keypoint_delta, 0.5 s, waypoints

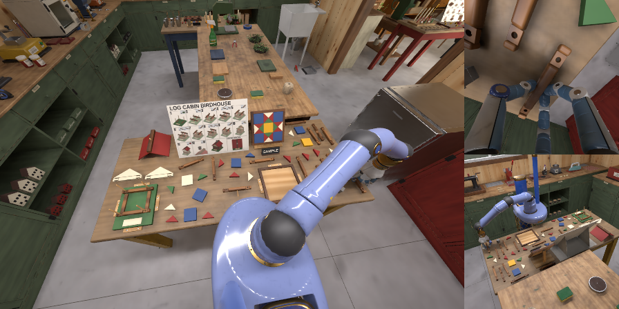R 662 747 361, 0 100 0, 99 0 13, 9, tips 0 -17 145, 6 8 142, -4 9 141. Base. Head -8 55. Camera 768, 0 82 57, 100 0 0

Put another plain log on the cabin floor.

R500451500489500499509500502t500528483i477481478m524481478 B500500500 E500500
